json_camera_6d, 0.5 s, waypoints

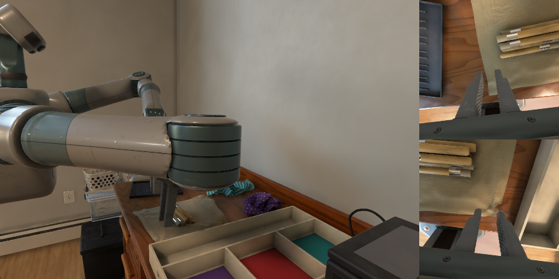R -127 231 698, -13 99 11, 49 16 -86, 30. L -200 181 886, -3 98 18, 50 17 -85, 22. Base. Camera 423, 2 -98 -18
{"right": {"position": [-0.127, 0.231, 0.698], "rotation": [0.864, 0.057, 0.501, 0.487, 0.158, -0.859], "gripper": 0.030}, "left": {"position": [-0.200, 0.181, 0.886], "rotation": [0.865, -0.061, 0.498, 0.500, 0.168, -0.849], "gripper": 0.022}, "base": [0.000, 0.000, 0.000]}

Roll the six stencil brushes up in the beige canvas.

{"right": {"position": [-0.133, 0.234, 0.697], "rotation": [0.862, 0.067, 0.502, 0.487, 0.159, -0.859], "gripper": 0.030}, "left": {"position": [-0.247, 0.203, 0.858], "rotation": [0.872, -0.039, 0.488, 0.487, 0.168, -0.857], "gripper": 0.022}, "base": [0.000, 0.000, 0.000]}
